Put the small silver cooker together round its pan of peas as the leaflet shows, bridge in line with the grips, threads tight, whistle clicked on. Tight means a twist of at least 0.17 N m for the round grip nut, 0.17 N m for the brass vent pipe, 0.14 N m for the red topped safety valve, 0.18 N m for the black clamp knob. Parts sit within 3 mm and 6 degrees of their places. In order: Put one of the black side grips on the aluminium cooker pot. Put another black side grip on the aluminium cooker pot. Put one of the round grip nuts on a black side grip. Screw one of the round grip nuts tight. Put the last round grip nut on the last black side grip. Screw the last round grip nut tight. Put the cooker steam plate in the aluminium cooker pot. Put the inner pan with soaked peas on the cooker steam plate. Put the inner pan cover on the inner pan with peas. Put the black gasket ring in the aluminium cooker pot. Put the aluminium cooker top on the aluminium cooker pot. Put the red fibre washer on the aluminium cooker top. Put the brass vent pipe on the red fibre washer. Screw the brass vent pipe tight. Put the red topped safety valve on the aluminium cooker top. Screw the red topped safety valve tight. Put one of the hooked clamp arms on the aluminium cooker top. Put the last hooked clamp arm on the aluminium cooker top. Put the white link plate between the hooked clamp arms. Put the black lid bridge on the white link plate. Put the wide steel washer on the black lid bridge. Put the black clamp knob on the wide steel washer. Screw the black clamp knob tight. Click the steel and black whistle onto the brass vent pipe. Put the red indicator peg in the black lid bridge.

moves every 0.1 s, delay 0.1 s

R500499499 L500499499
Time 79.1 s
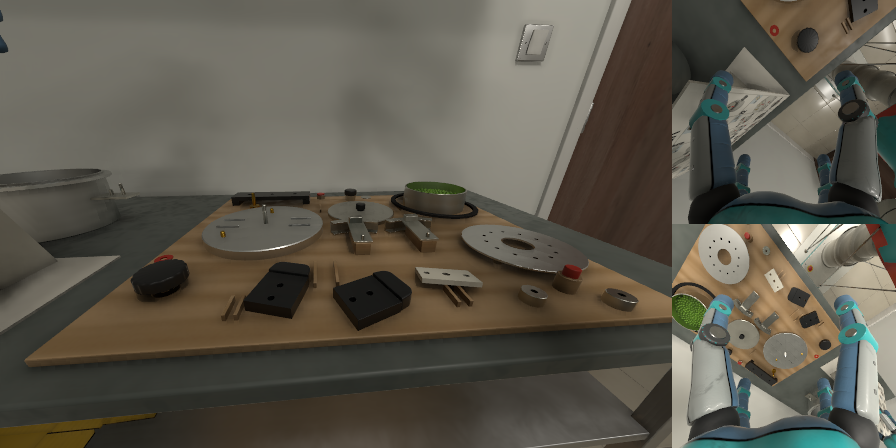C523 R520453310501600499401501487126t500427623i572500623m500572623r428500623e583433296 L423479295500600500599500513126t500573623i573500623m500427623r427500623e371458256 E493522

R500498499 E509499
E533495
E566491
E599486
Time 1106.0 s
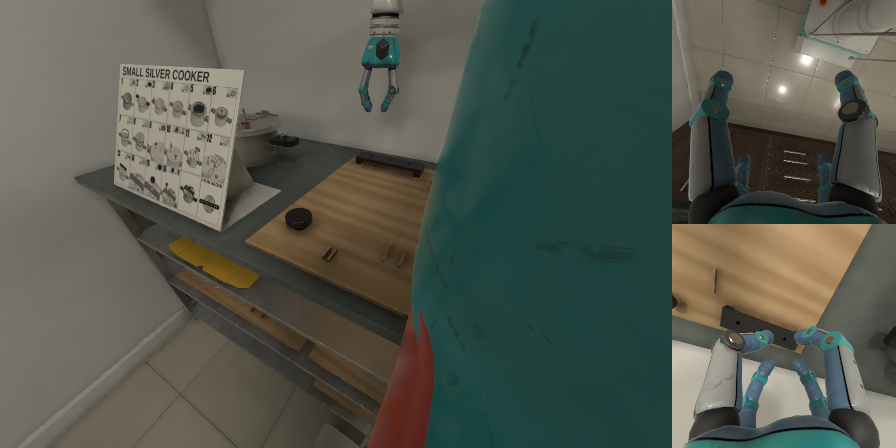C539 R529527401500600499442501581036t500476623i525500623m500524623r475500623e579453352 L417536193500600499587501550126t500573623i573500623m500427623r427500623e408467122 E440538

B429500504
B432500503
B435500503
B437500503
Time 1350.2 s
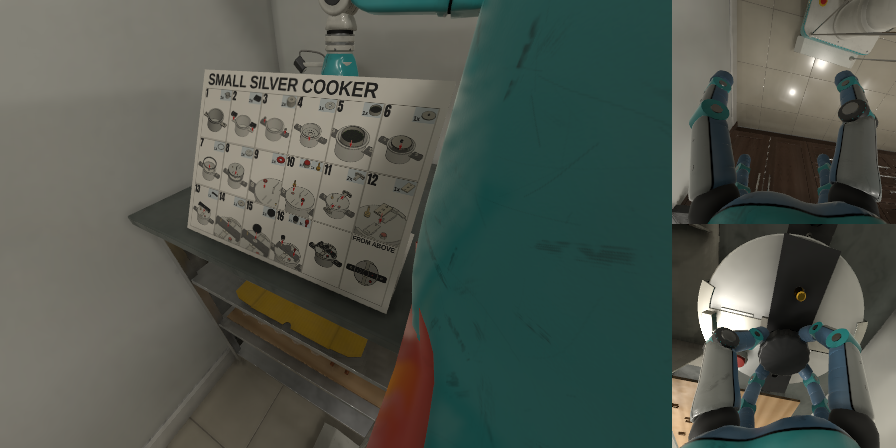C538 R501532395499600500584501555047t500470622i530500623m500530623r470500623e564480358 L413536192500600499586501550126t500573623i573500623m500427623r427500623e405467122 E440538

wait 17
Rt500514495i480501493m501480493r521501492
Rt500506498i490500497m500491497r510500497
Rt500499500i501500500m500501500r499500500
Rt500498500i502500500m500501500r498500500
Rt500497500i503500500m500502500r497500500
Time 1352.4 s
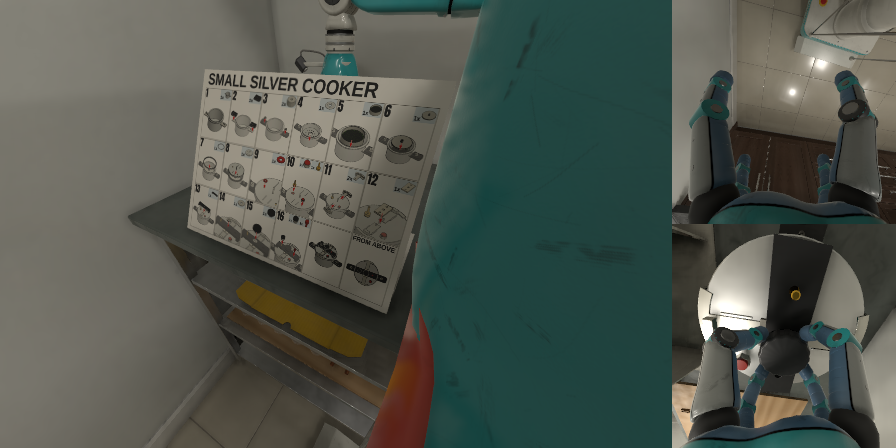C538 R501532394499600500587501550050t500468622i532500623m500532623r469500623e564480358 L413536192500600499586501550126t500573623i573500623m500427623r427500623e405466122 E440538

Rt500496500i503500500m500503500r497500500
Rt500494500i506500500m500506500r494500500
Ri505500500m500506500
R501498500m500504500
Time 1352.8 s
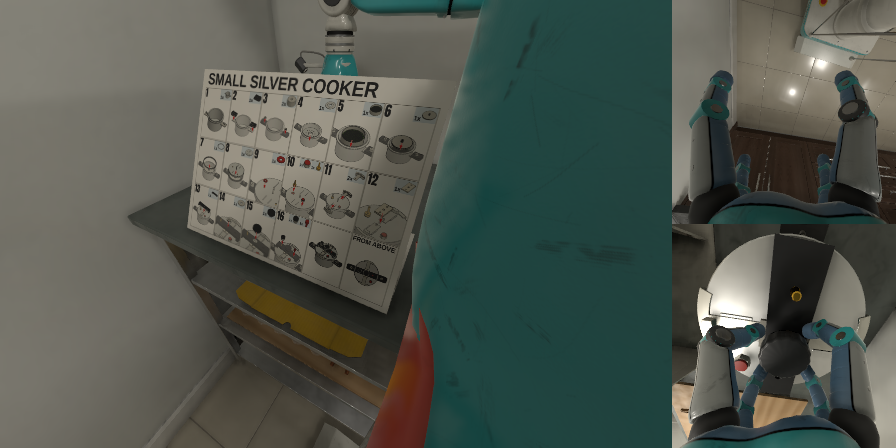C538 R501533394499600500586501550059t500463622i536500623m500536623r464500623e564480358 L413536192500600499586501550126t500573623i573500623m500427623r427500623e405466122 E440538

hold
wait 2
R501497500
hold
R500497500
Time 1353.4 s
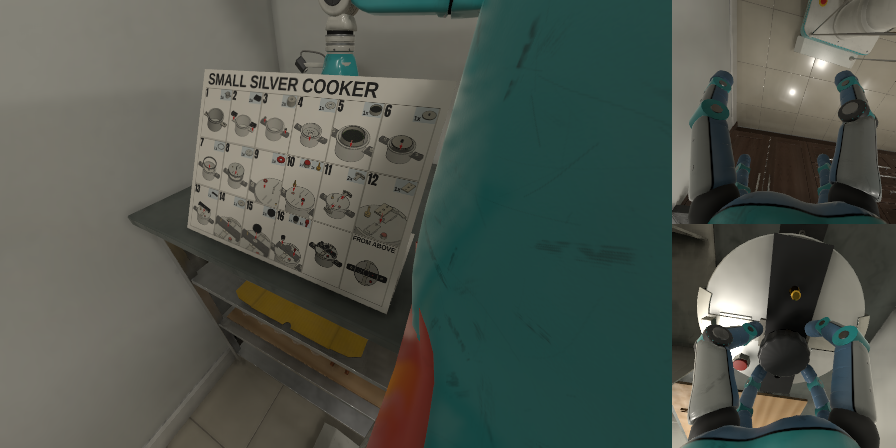C538 R502532394499600500586501551064t500462622i538500623m500538623r462500623e564480358 L413536192500600499586501550126t500573623i573500623m500427623r427500623e405466122 E440538

hold
hold
R501498499500478500500
R501498499500455500500
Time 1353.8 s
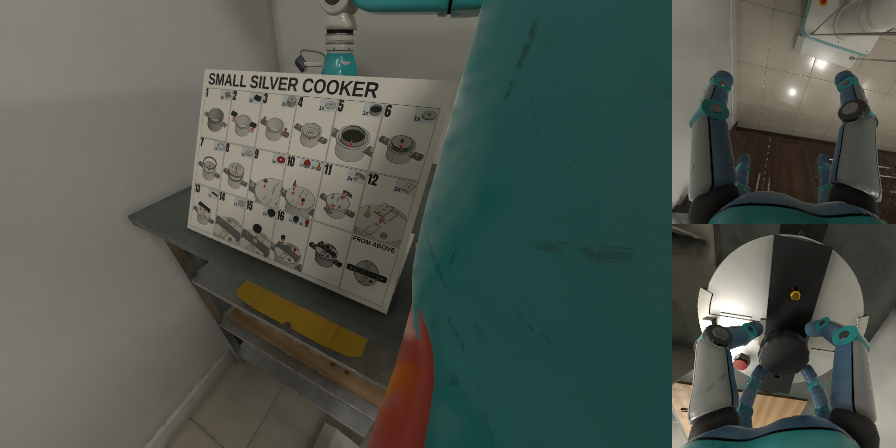C538 R501532395499600500584501554064t500462622i538500623m500538623r462500623e564480358 L413536192500600499586501550126t500573623i573500623m500427623r427500623e405466122 E440538

R501498500500447500500
R501498500500447500500
R501498500500447500500
R501499500500447500500
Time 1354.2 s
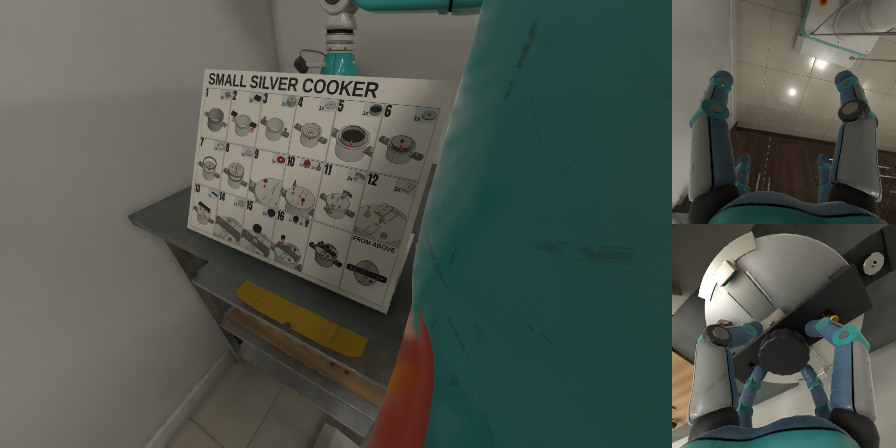C538 R501532395499600499521501598064t500462622i538500623m500538623r462500623e564479358 L413536192500600499586501550126t500573623i573500623m500427623r427500623e405466122 E440538

R500498501500447500500
R500498501500446500500
R500498500500446500500
R501498499500447500500
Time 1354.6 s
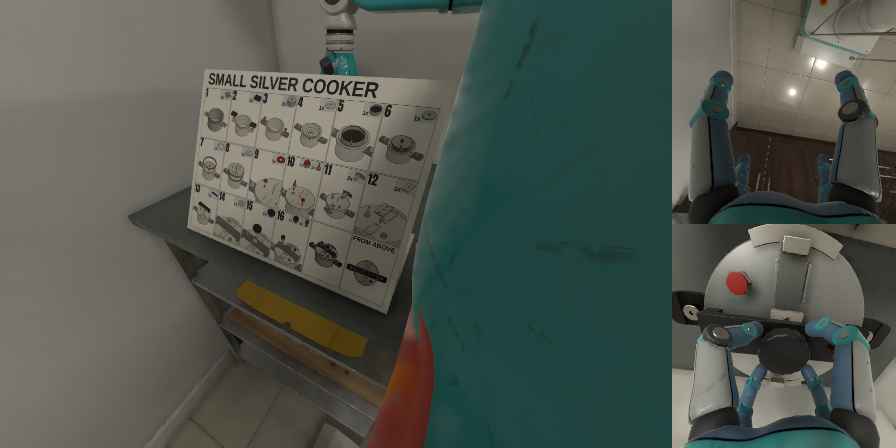C538 R501532395500600499444501583064t500462622i538500623m500538623r462500623e564479358 L413536192500600499586501550126t500573623i573500623m500427623r427500623e405466122 E440538

R501498499500447500500
R500499499500447500500
R500499499500446500500
R500499500500446500500
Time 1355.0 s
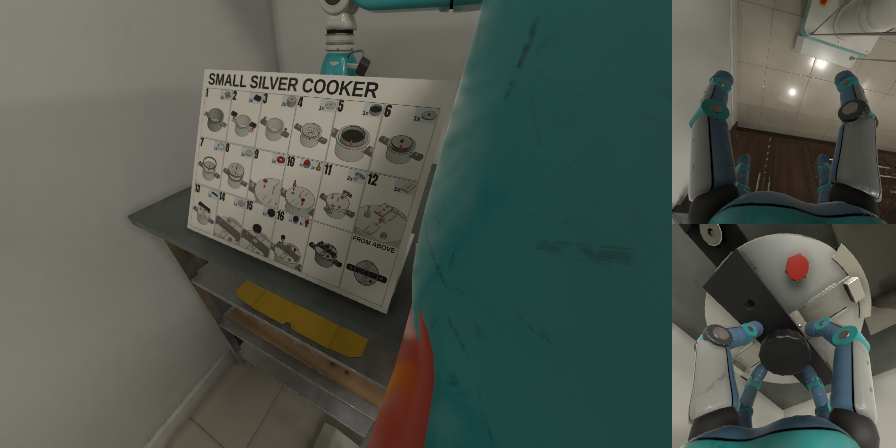C538 R501532395501600499402501518064t500462622i538500623m500538623r462500623e564478359 L413536192500600499586501550126t500573623i573500623m500427623r427500623e405466122 E440538

R501499500500446500500
R501498499500446500500
R501498499500447500500
R500498499500447500500
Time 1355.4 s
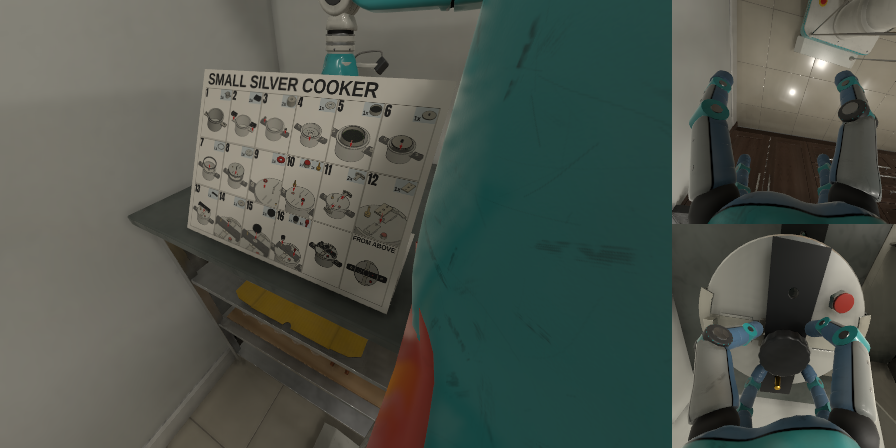C538 R501532394501600500419501442064t500462622i538500623m500538623r462500623e564477358 L413536192500600499586501550126t500573623i573500623m500427623r427500623e405466122 E440538

R500498500500447500500
R500499500500450500500e498495501
R501499500500469500500
R501498500500489500500
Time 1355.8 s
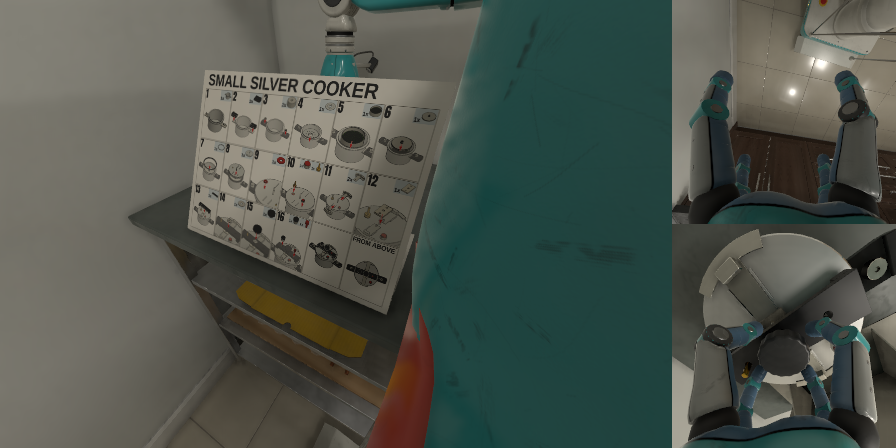C538 R499535397501600501479501402064t500462622i538500623m500538623r462500623e562479361 L410539195500600499587501550126t500573623i573500623m500427623r427500623e402469125 E440538

hold
hold
Rt500503500i496500500m500496500r504500500
Rt500504500m500495500r505500500
Ri496500500
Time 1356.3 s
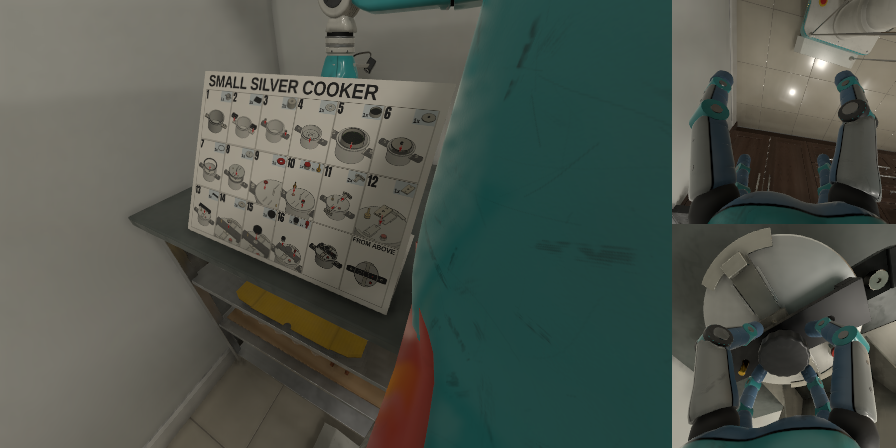C538 R499536397501600500483501401061t500463622i537500623m500537623r463500623e562479361 L410539195500600499587501550126t500573623i573500623m500427623r427500623e402469125 E440538

Rt500504500i496500500m500495500r505500500
Rt500504500i496500500m500495500r505500500
Ri496500500
Rt500504500i496500500m500501500r499500500
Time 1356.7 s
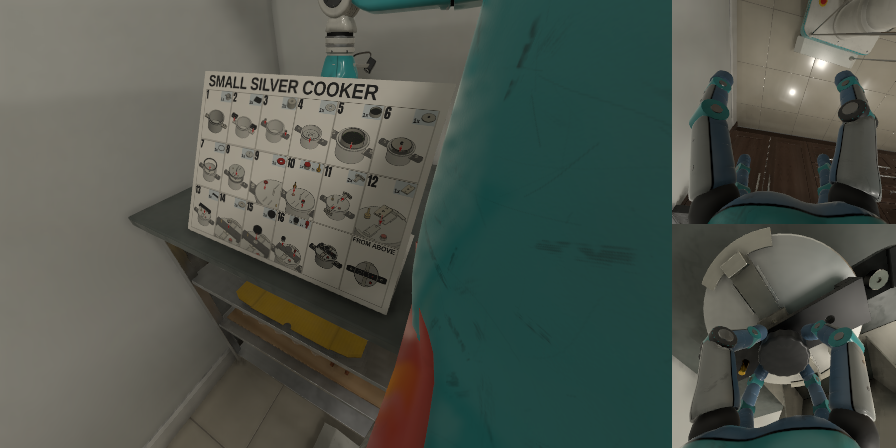C538 R499536397501600500483501401052t500467623i533500623m500532623r468500623e562479361 L410539195500600499587501550126t500573623i573500623m500427623r427500623e402469125 E440538

Rt500502500i496500499m500495499r505500499
Rt500508498i487500497m500486496r514500496
Rt500514495i479500492m500477491r523500491
Rt500515494i477500491m500476490r524500490
Rm500477491r523500491
Rt500514495
hold
hold
hold
hold
R501499500
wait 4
R501499500500507500500
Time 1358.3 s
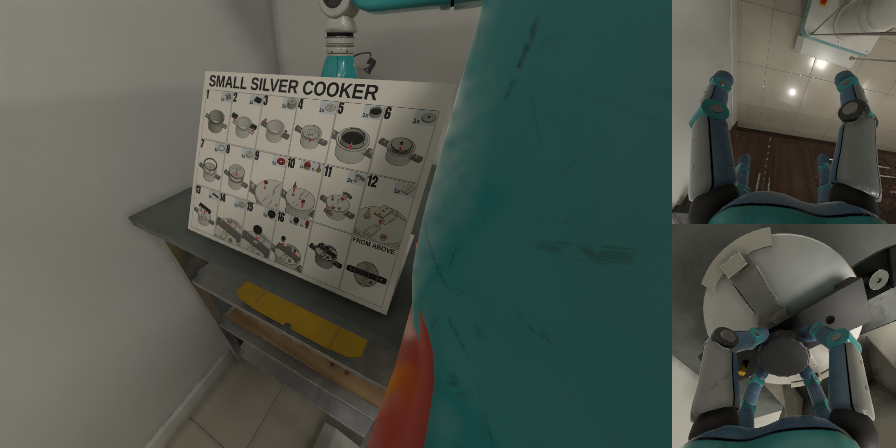C538 R499536397501600501483501401048t500469622i531500622m500531622r469500623e562479361 L410539195500600499587501550126t500573623i573500623m500427623r427500623e402469125 E440538

R502499500500513500500
R502499500500516500500
R501499500500516500500
R501499500500516500500
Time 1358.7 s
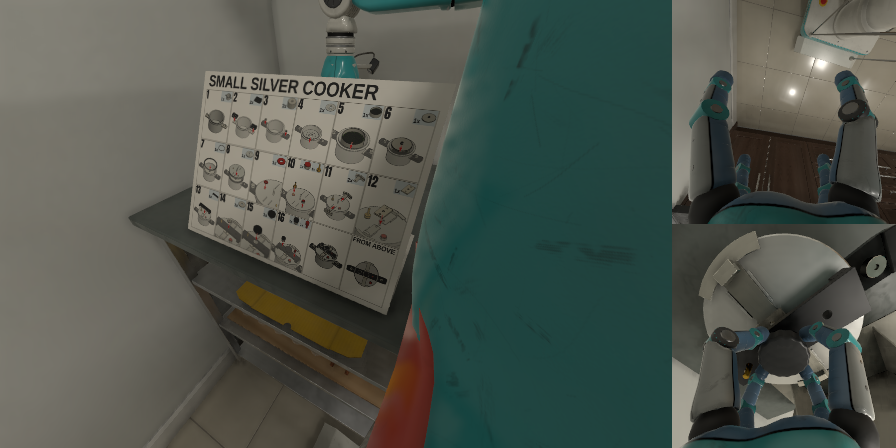C538 R499536397501600500468501405048t500469622i531500622m500531622r469500623e562479361 L410539195500600499587501550126t500573623i573500623m500427623r427500623e402469125 E440538

R501499500500517500500
R501499500500517500500
R501498500500516500500
R501498500500516500500
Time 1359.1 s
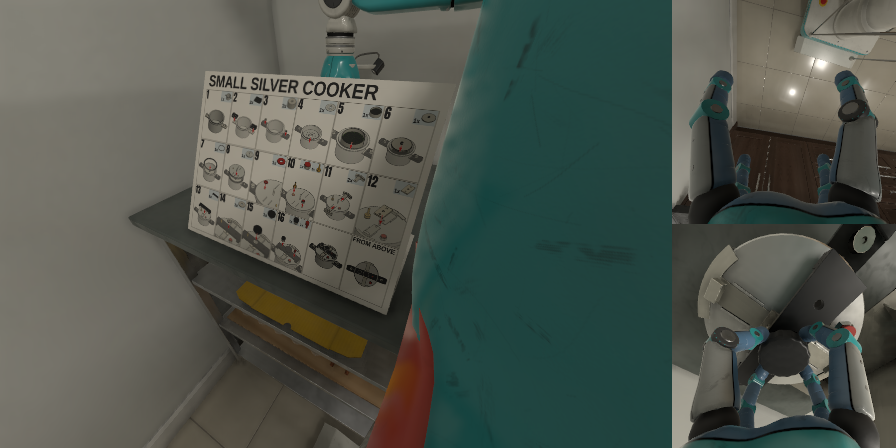C538 R499536397501600500445501416048t500469622i531500622m500531622r469500623e562479361 L410539195500600499587501550126t500573623i573500623m500427623r427500623e402469125 E440538

R501498500500516500500
R501499500500516500500
R501499500500516500500
R501499500500516500500
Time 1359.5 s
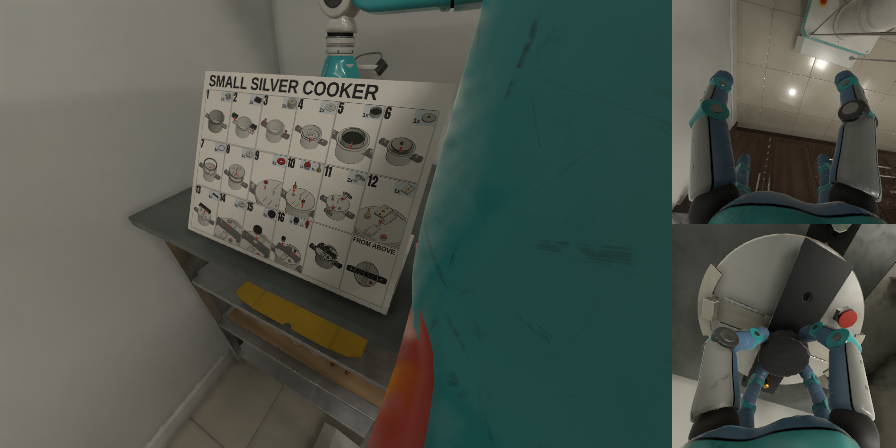C538 R499536397501600500427501432048t500469622i531500622m500531622r469500623e562480361 L410539195500600499587501550126t500573623i573500623m500427623r427500623e402469125 E440538

R501499501500516500500
R501499501500516500500
R501499500500516500500
R501499500500516500500
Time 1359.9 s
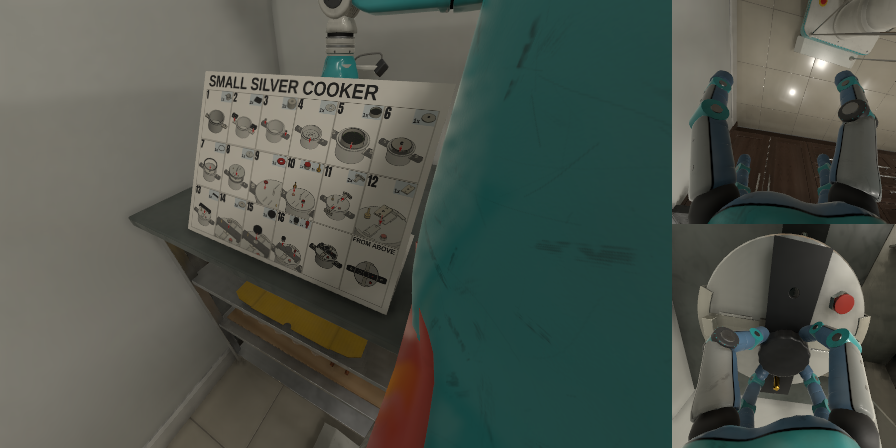C538 R499536397501600499413501451048t500470622i531500622m500531622r469500622e562480361 L410539195500600499587501550126t500573623i573500623m500427623r427500623e402469125 E440538

R501499500500516500500
R501499500500516500500
R501499500500516500500
R501499500500515500500
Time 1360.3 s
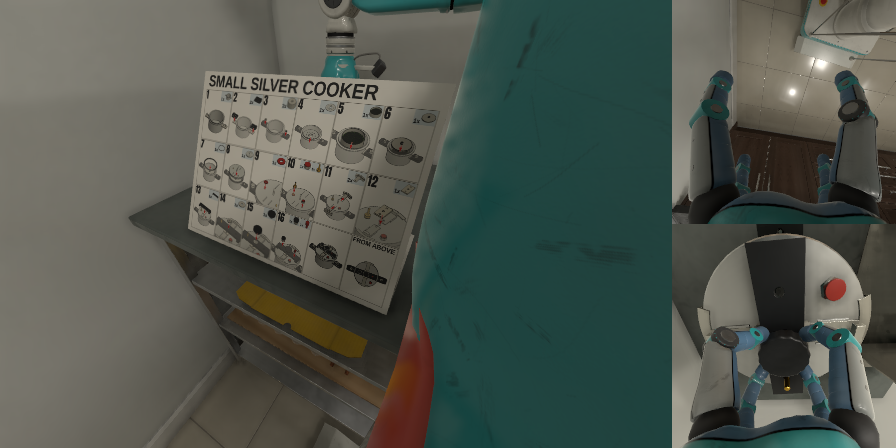C538 R499536397501600499403501474048t500469622i531500622m500531622r469500623e562480361 L410539195500600499587501550126t500573623i573500623m500427623r427500623e402469125 E440538

R500499500500515500500
R500499501500516500500
R501499501500516500500
R501498500500516500500
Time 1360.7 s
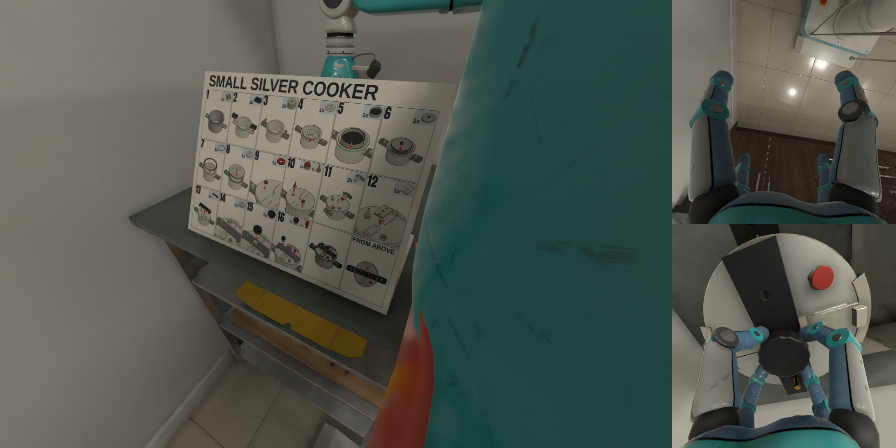C538 R499536397501600499400501498048t500469622i531500622m500531622r470500622e562481361 L410539195500600499587501550126t500573623i573500623m500427623r427500623e402469125 E440538

R501499500500516500500
R501499500500516500500m499478492
R501499500500516500500i478501492m499478492
R501499500500516500500i478501492m499478492
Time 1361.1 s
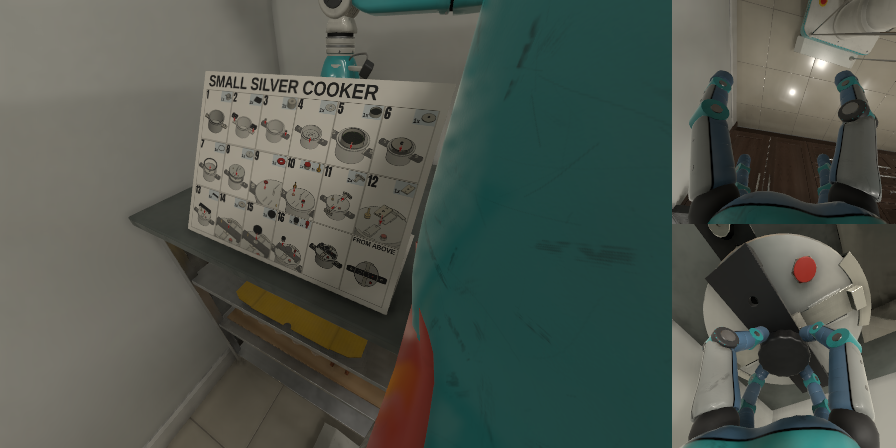C538 R499536398501600499402501522048t500469622i531500622m500531622r470500623e562481361 L410539195500600499587501550126t500573623i573500623m500427623r427500623e402469125 E440538

R501499499500516500500i478501492m499478492
R501499499500516500500i478501492m499478492
R501499500500516500500i478501492m499478492
R501499500500516500500i478501492m499478492
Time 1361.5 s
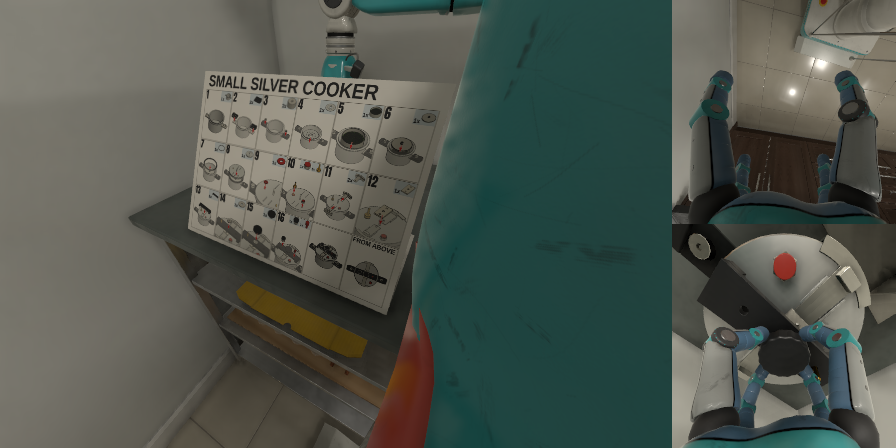C538 R499536398500600499411501545048t500469622i531500622m500531623r469500623e562481361 L410539195500600499587501550126t500573623i573500623m500427623r427500623e402469125 E440538

R500498500500516500500i478501492m499478492r522501492
R500498500500516500500i478501492m499478492r522501492
R500498500500516500500i478501492m499478492r522501492
R501498499500516500500i478501492m499478492r522501492
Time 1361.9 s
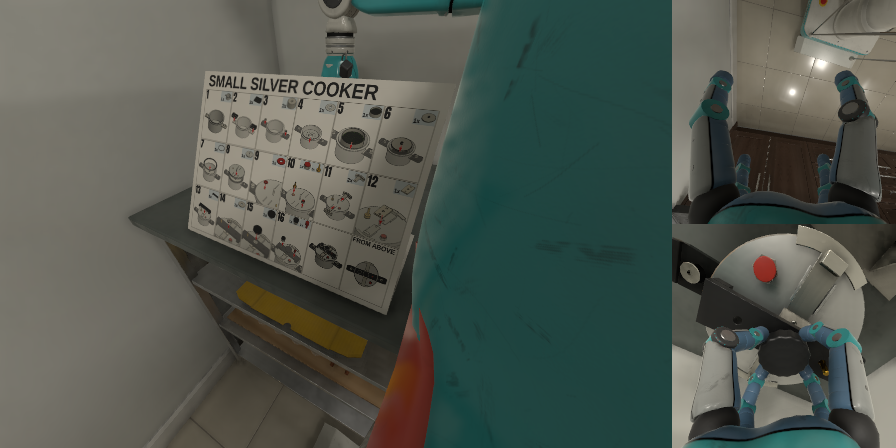C538 R499536398500600499424501565048t500469622i531500622m500531623r469500623e562481361 L410539195500600499587501550126t500573623i573500623m500427623r427500623e402469125 E440538

R501498500500516500500i478501492m499478492
R501498500500516500500i478501492m498478492
R501498500500516500500i478501492m498478492r522501492
R501498500500512500500i478501492m498478492r522501492
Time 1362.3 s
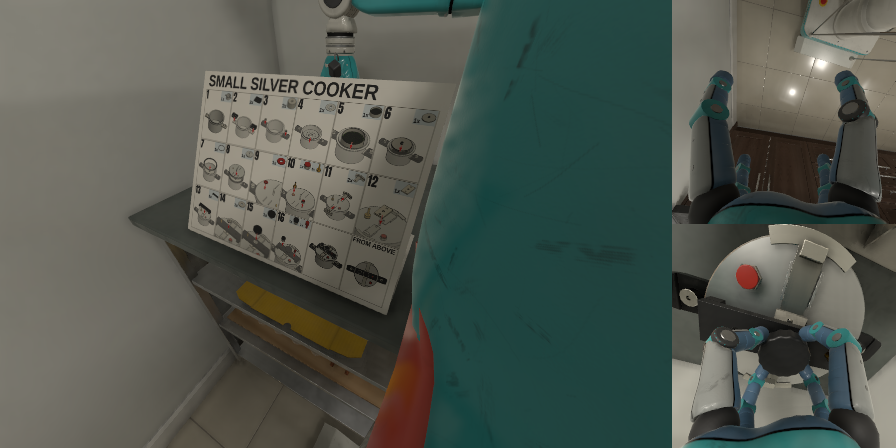C538 R499536398500600499444501583048t500469622i531500622m500531623r469500623e562482361 L410539195500600499587501550126t500573623i573500623m500427623r427500623e402469125 E440538

R501498500500508500500i478501492m498478492r522501492
R501499500500499500500i478501492m498478492r522501492
Ri478501492m498478492r522501492
R501499500500499500500i478501492m498478492r522501492
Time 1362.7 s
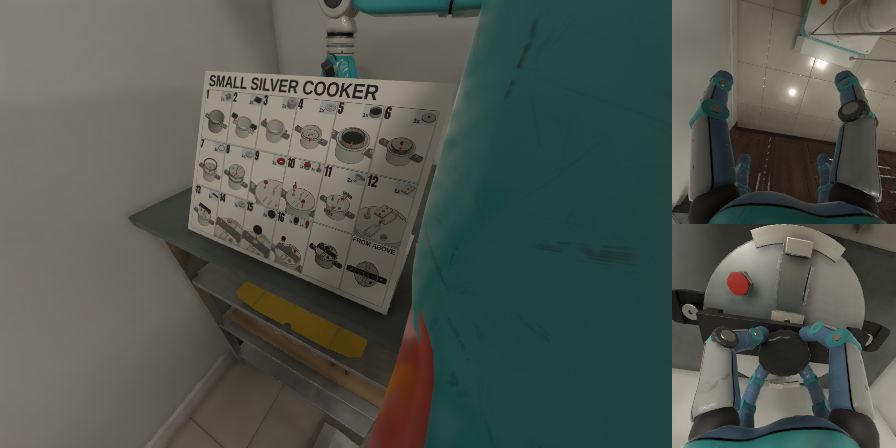C538 R499536398500600499450501586048t500469622i531500622m500531623r470500623e562482361 L410539195500600499587501550126t500573623i573500623m500427623r427500623e402469125 E440538

Ri478501492m498478492r522501492
Ri478501492m498478492r522501492
Ri478501492m498478492r522501492
Ri478501492m498478492r522501492
Ri478501492m498478492r522501492
Ri478501492m498478492r522501492
Ri478501492m498478492r522501492
Ri478501492m498478492r522501492
Ri478501492m498478492r522501492
Ri478501492m498478492r522501492
Ri478501492m498478492r522501492
Ri478501492m498478492r522501492
Ri478501492m498478492r522501492
Ri478501492m498478492r522501492
Ri478501492m498478492r522501492
Ri478501492m498478492r522501492
Ri478501492m498478492r522501492
Ri478501492m498478492r522501492
Ri478501492m498478492r522501492
R500499500i478501492m498478492r522501492
R500500500i478501492m498478492r522501492
Rt500515495i478501492m498478492r522501492
Ri478501492m498478492r522501492
Ri478501492m498478492r522501492
Ri478501492m498478492r522501492
R501500500500501500500i478501492m498478492r522501492
R501500500500502500500i478501492m498478492r522501492
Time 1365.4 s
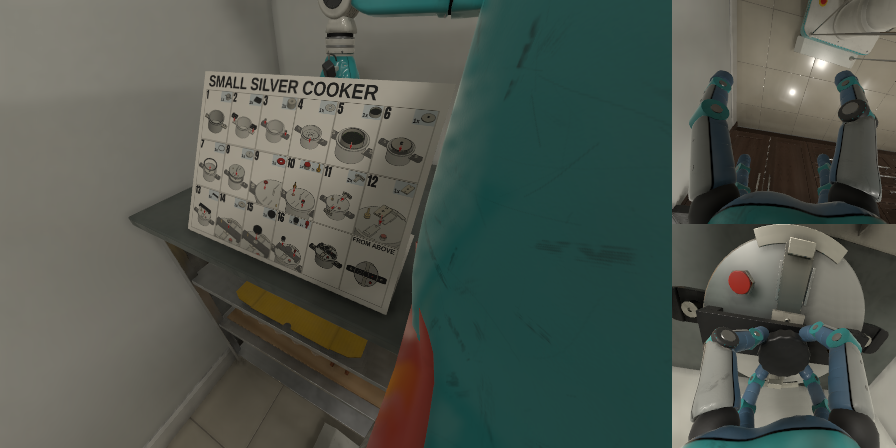C538 R499536398500600499449501586048t500469622i531500622m500531623r469500623e562482361 L410539195500600499587501550126t500573623i573500623m500427623r427500623e402469125 E440538

R501500500500503500500i478501491m498478492r522501492
R501500500500504500500i478501491m498478492r522501492
R501499500500504500500i478501492m498478492r522501492
R501499500500504500500i478501492m498478492r522501492
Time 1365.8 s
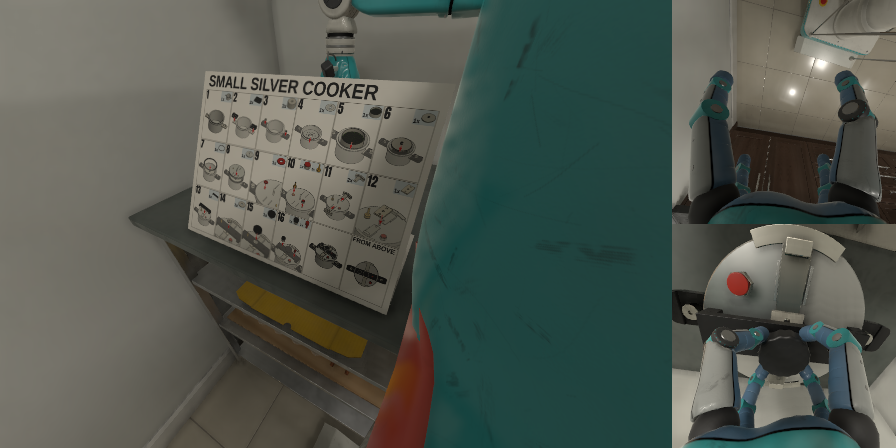C538 R499536398500600499452501588048t500469622i531500622m500531623r469500623e562482361 L410539195500600499587501550126t500573623i573500623m500427623r427500623e402469125 E440538

R501499500500503500500i478501492m498478492r522501492
R501499500500502500500i478501492m498478492r522501492
R501500500500502500500i478501492m498478492r522501492
R501500500500502500500i478501491m498478492r522501492
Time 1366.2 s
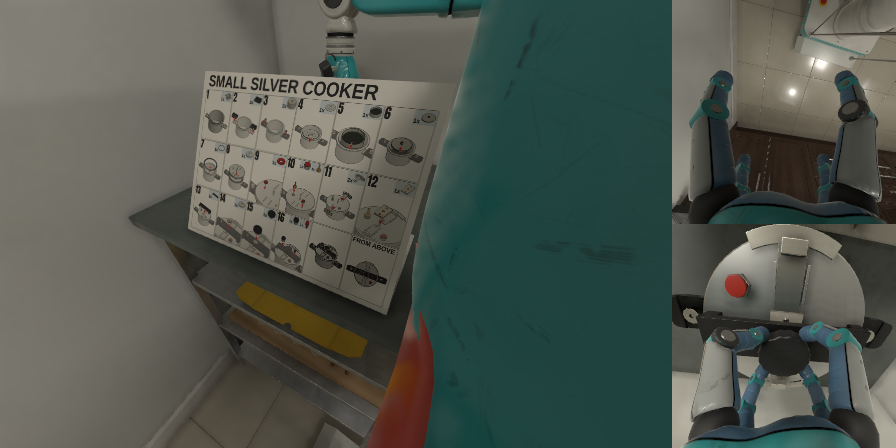C538 R499536398500600499455501590048t500469622i531500622m500531623r470500623e562482361 L410539195500600499587501550126t500573623i573500623m500427623r427500623e402469125 E440538

R501500500500502500500i478501491m498478492r522501492
R501500500500502500500i478501492m498478492r522501492
R501500500500502500500i478501492m498478492r522501492
Ri478501492m498478492r522501492
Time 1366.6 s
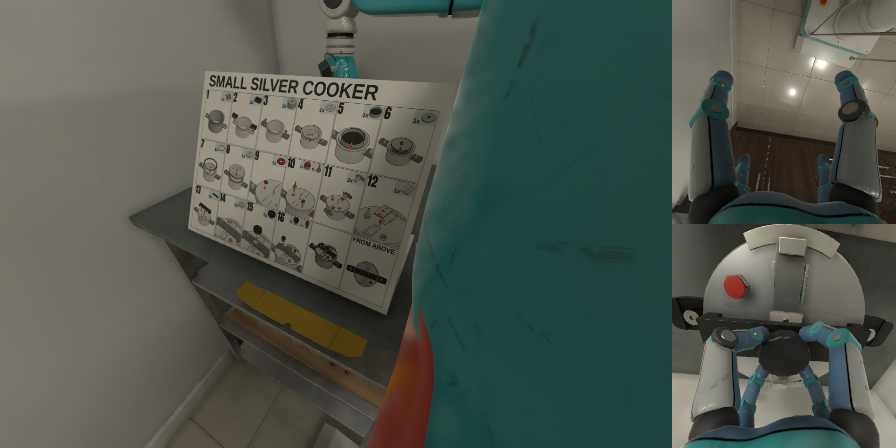C538 R499536398500600499457501590048t500469622i531500622m500531623r469500623e562482361 L410539195500600499587501550126t500573623i573500623m500427623r427500623e402469125 E440538

R501500500500502500500i478501492m498478492r522501492
Ri478501492m498478492r522501492
R501500500500502500500i478501491m498478492r522501492
Ri478501491m498478492r522501491
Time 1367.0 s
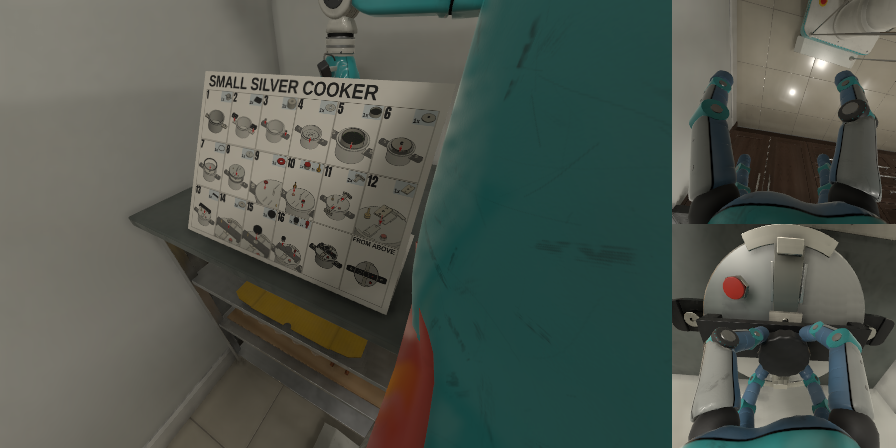C538 R499536398500600499459501591048t500469622i531500622m500531623r469500623e562482361 L410539195500600499587501550126t500573623i573500623m500427623r427500623e402469125 E440538

R501500500500502500500i478501492m498478492r522501492
Ri478501492m497478492r522501492
R501500500499502500500i478501491m497478492r522501492
Ri478501491m497478492r522501491
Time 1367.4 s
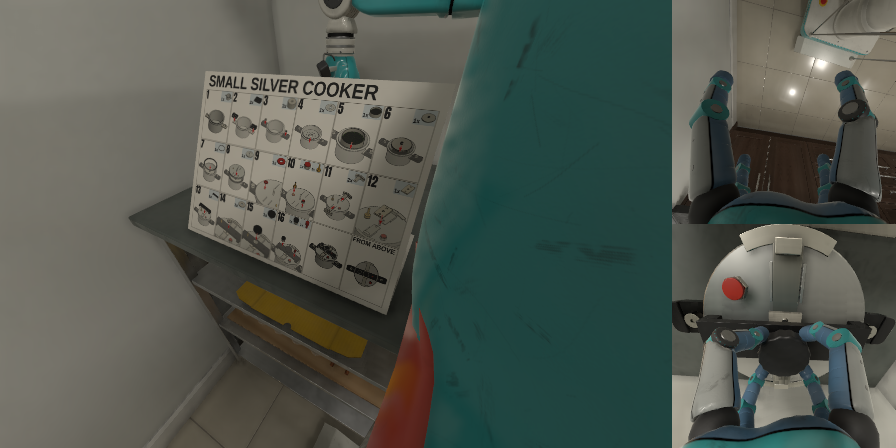C538 R499536398500600499460501592048t500469622i531500622m500531623r469500623e562482361 L410539195500600499587501550126t500573623i573500623m500427623r427500623e402469125 E440538

R501500500500502500500i478501491m497478492r522501491
Ri478501491m497478492r522501492
R501500500500502500500i478501491m497478492r522501492
R501500500500502500500i478501491m497478492r522501492
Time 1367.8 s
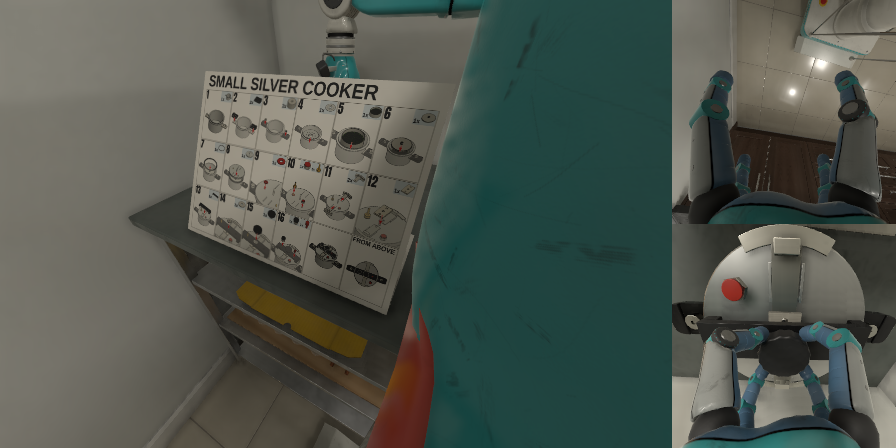C538 R499536398499600499462501592048t500469622i531500622m500531623r470500623e562482361 L410539195500600499587501550126t500573623i573500623m500427623r427500623e402469125 E440538

R501500500500502500500i478501491m497478492r522501492
R501500500500502500500i478501491m497478492r522501492
R501500500500502500500i478501491m497478492r522501492
R501500500500502500500i478501491m497478492r522501492
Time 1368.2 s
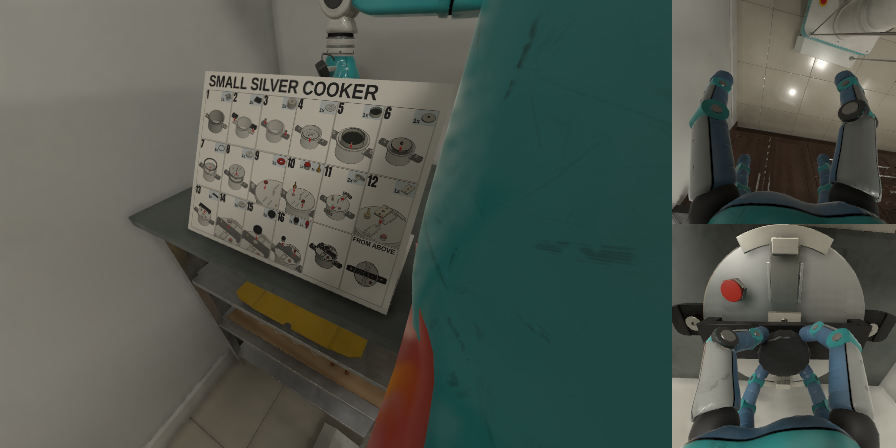C538 R499536398499600499464501593048t500469622i531500622m500531623r470500623e562482361 L410539195500600499587501550126t500573623i573500623m500427623r427500623e402469125 E440538

R501500500500502500500i478501491m497478492r522501492
R501500500500502500500i478501491m497478492r522501492
R501500500500502500500i478501491m497478492r522501492
R501500500500502500500i478501491m497478492r522501492
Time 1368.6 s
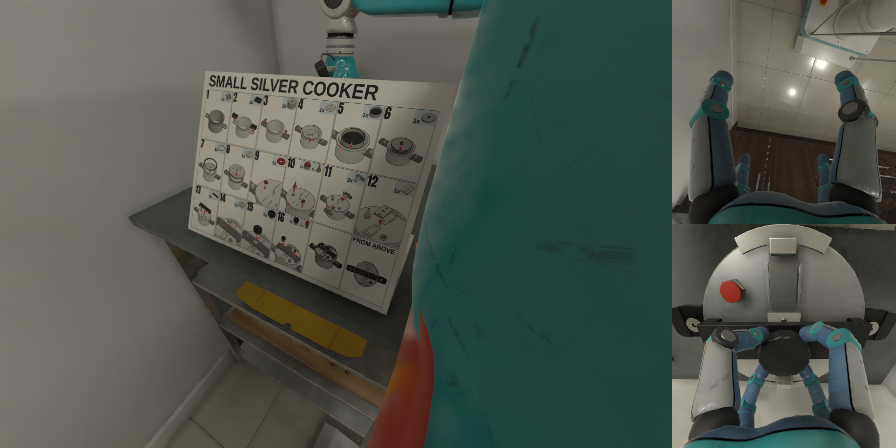C538 R499536398499600499465501594048t500469622i531500622m500531623r470500623e562482361 L410539195500600499587501550126t500573623i573500623m500427623r427500623e402469125 E440538

Ri478501491m497478492r522501492
R501500500500502500500i478501491m497478492r522502492
Ri478501491m497478492r522502492
R501500500500502500500t500515494i478502491m497478492r522502492
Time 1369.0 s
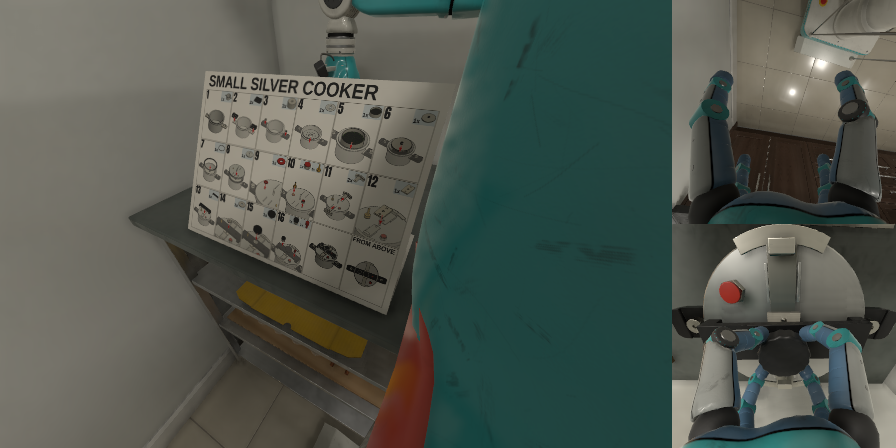C538 R499536398499600499467501594048t500469622i531500622m500531623r470500623e562482361 L410539195500600499587501550126t500573623i573500623m500427623r427500623e402469125 E440538

R501500500499502500500i478502491m497478492r522502492
R501500500499502500500i478502491m497478492r522502492
R500500500500502500500i478502491m497478492r522502492
R501499500500500500500i478502491m497478492r522502492
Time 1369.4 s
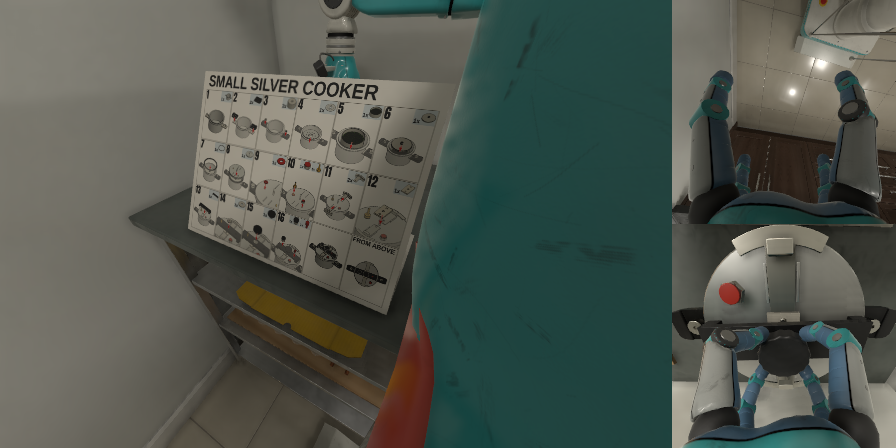C538 R499536398499600498468501595048t500470622i531500622m500531623r470500623e562482361 L410539195500600499587501550126t500573623i573500623m500427623r427500623e402469125 E440538

Ri478502491m497478492r522502492
Ri478502491m497478492r522502492
Ri478502491m497478492r522502492
Ri478502491m497478492r522502492
Ri478502491m497478492r522502492
Ri478502491m497478492r522502492
Ri478502491m497478492r522502492
Ri478502491m497478492r522502492
Ri478502491m497478492r522502492
Ri478502491m497478492r522502492
Ri478502491m497478492r522502492
Ri478502491m497478492r522502492
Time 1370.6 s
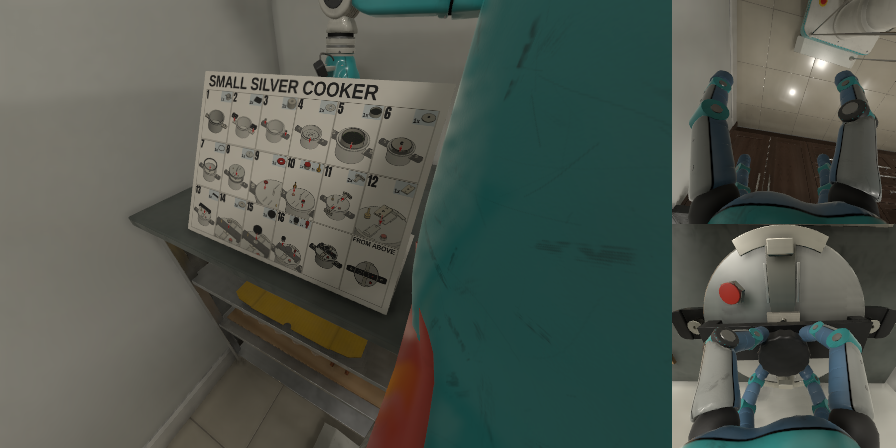C538 R499536398499600499468501595048t500470622i531500622m500531623r470500623e562482361 L410539195500600499587501550126t500573623i573500623m500427623r427500623e402469125 E440538

Ri478502491m497478492r522502492
Ri478502491m497478492r522502492
Ri478502491m497478492r522502491
Ri478502491m497478492r522502491
Ri478502491m497478492r522502492
Ri478502491m497478492r522502492
Ri478502491m497478492r522502492
Ri478502491m497478492r522502492
Ri478502491m497478492r522502492
R501500500i478502491m497478492r522502491
Ri478502491m497478492r522502491
Ri478502491m497478492r522502492
Ri478502491m497478492r522502492
Ri478502491m497478492r522502492
Ri478502491m497478492r522502492
R501500500500502500500i478502491m497478492r522502492
R501500500500503500500i478502491m497478492r522502492
R501500500500504500500i478502491m497478492r522502491
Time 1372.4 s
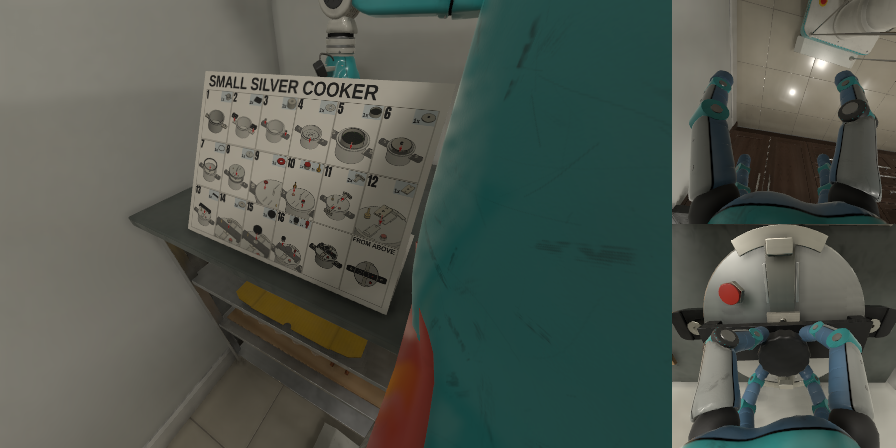C538 R499536398499600499469501595048t500470622i531500622m500531623r470500623e562482361 L410539195500600499587501550126t500573623i573500623m500427623r427500623e402469125 E440538

R501500500500504500500i478502491m497478492r522502491
R501500500500504500500i478502491m497478492r522502492
R501500500499504500500i478502491m497478492r522502492
Ri478502491m497478492r522502492
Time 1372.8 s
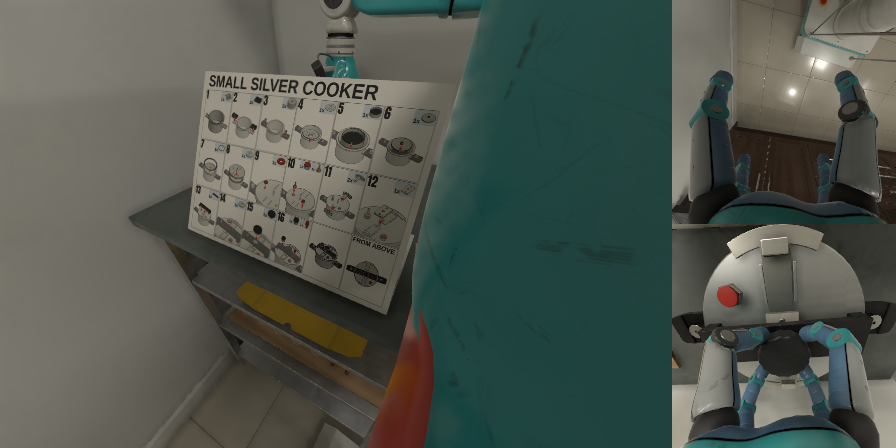C538 R499536398499600499473501596048t500470622i531500622m500531623r470500622e562482361 L410539195500600499587501550126t500573623i573500623m500427623r427500623e402469125 E440538

R501500500500502500500i478502491m497478492r522502492
Ri478502491m497478492r522502492
Ri478502491m497478492r522502492
Ri478502491m497478492r522502492
Ri478502491m497478492r522502492
Ri478502491m497478492r522502492
Ri478502491m497478492r522502492
Ri478502491m497478492r522502492
Ri478502491m497478492r522502492
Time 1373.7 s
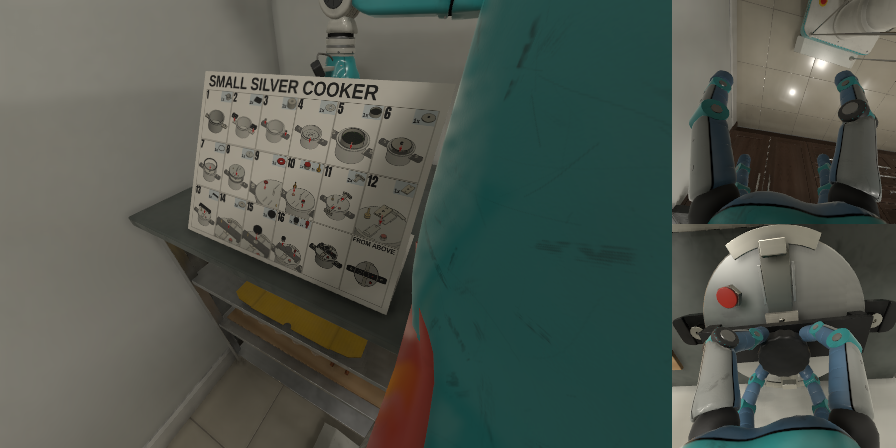C538 R499536398499600499475501597048t500470622i531500622m500531623r470500622e562483361 L410539195500600499587501550126t500573623i573500623m500427623r427500623e402469125 E440538

Ri478502491m497478492r522502492
Ri478502491m497478492r522502492
Ri478502491m497478492r522502492
Ri478502491m497478492r522502492
Ri478502491m497478492r522502492
Ri478502491m497478492r522502492
Ri478502491m497478492r522502492
Ri478502491m497478492r522502492
Ri478502491m497478492r522502492
Ri478502491m497478492r522502492
Ri478502491m497478492r522502492
Ri478502491m497478492r522502492
Ri478502491m497478492r522502492
Ri478502491m497478492r522502492
Rt500514495i479502492m497479493r521502492
Rt500507498i490501497m498490497r511501497
Rt500499500i500500501m500500501r500500501
R501499500t500498500i501500500m500501500r498500500
Rt500497500i502500500m500503500r497500500
Rt500497500i503500500m500503500r496500500
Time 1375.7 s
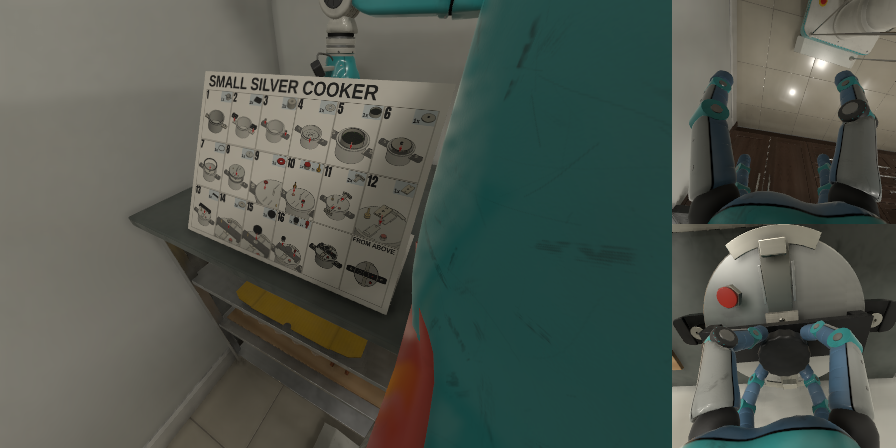C538 R499536398499600499475501597052t500467622i533500623m500533623r468500623e562482361 L410539195500600499587501550126t500573623i573500623m500427623r427500623e402469125 E440538

Rt500494500i506500500m500507500r493500500
Ri507500500m500506500
Rt500496501i504500500
hold
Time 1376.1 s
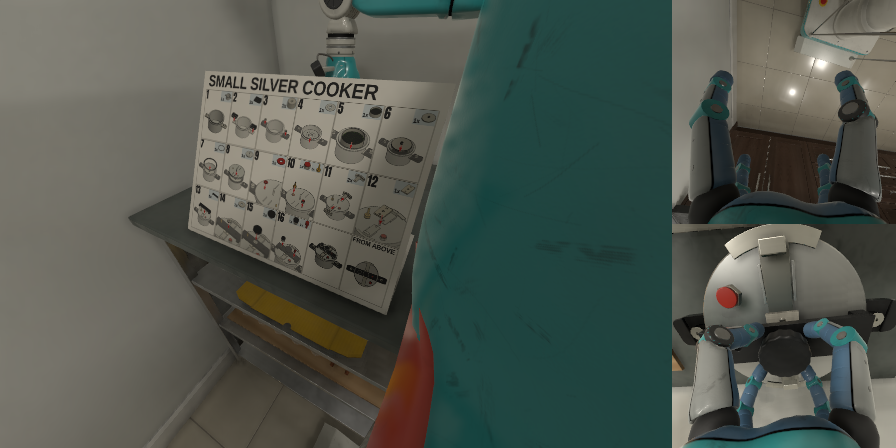C538 R500536398499600499475501597062t500462622i538500623m500538623r463500623e562483361 L410539195500600499587501550126t500573623i573500623m500427623r427500623e402469125 E440538

hold
R500495499
R501492499
R501489500
R501488500
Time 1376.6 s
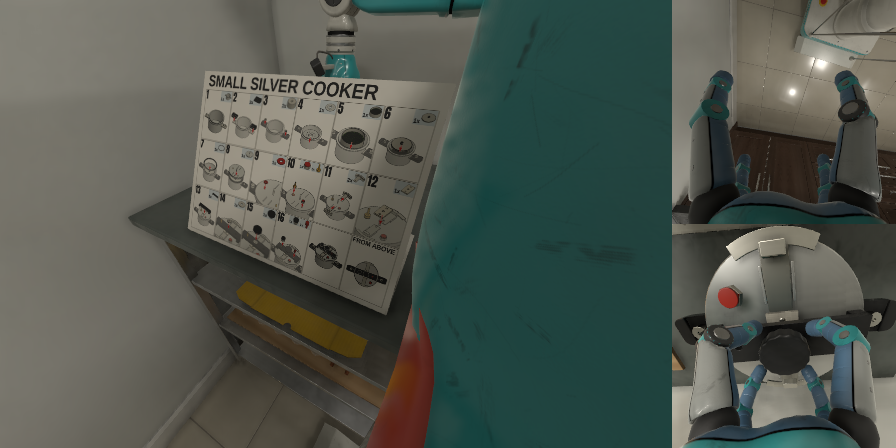C538 R500535398499600499475501597066t500461623i539500623m500540623r461500623e563482361 L410539195500600499587501550126t500573623i573500623m500427623r427500623e402469125 E440538

R501486501
R502485502
R504486504500499500500
R506488506
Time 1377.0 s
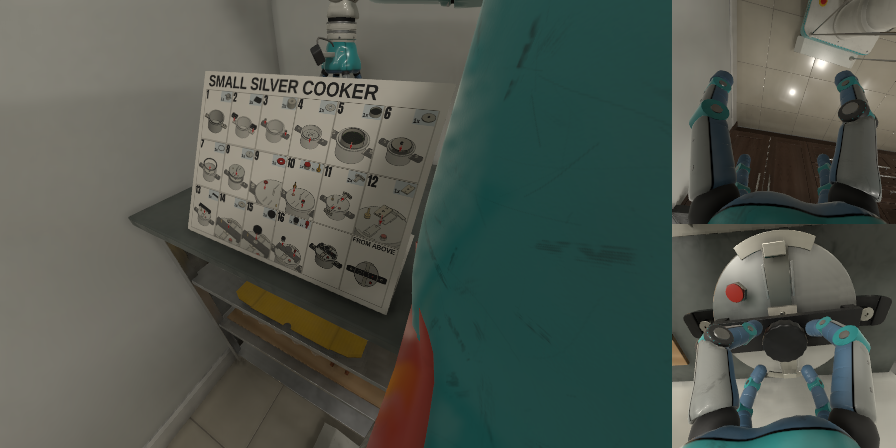C538 R500530398499600499476501597066t500461623i539500623m500540623r461500623e563480361 L410539195500600499587501550126t500573623i573500623m500427623r427500623e402469125 E440538

R508490507500498500500
R510492507500497500500
R512494507500497500500
R513495508500498500500
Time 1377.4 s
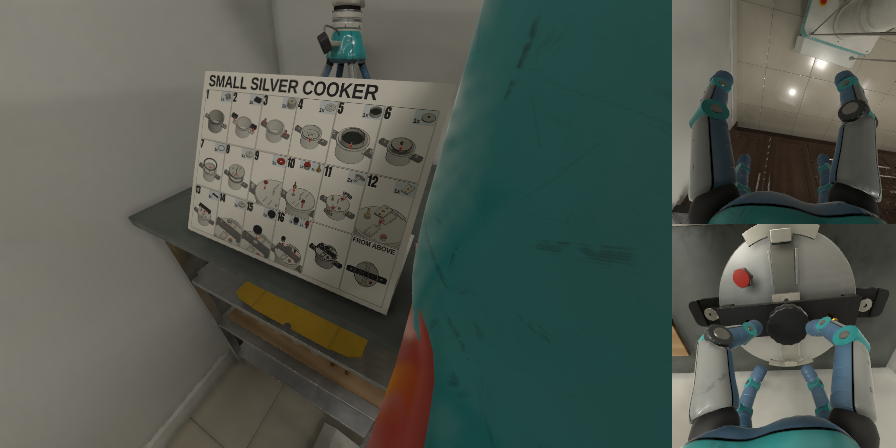C538 R503526401499600499472501596066t500461623i539500623m500540623r461500623e564477361 L410539195500600499587501550126t500573623i573500623m500427623r427500623e402469125 E440538

R513495509500498500500
R512496509
R512498510501499500500
R512498510501499500500
